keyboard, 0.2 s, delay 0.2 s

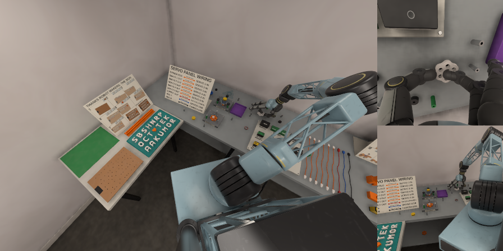R 646 851 698, -16 98 12, -80 -21 57, 12, tips 0 -20 158, 30 113 166, 0 16 160, -30 111 168. Base. Camera 872, 0 83 56, 100 0 0

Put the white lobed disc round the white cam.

> a43 r16 s5 q3 x12 index 0 -5 3 ring 0 -2 2
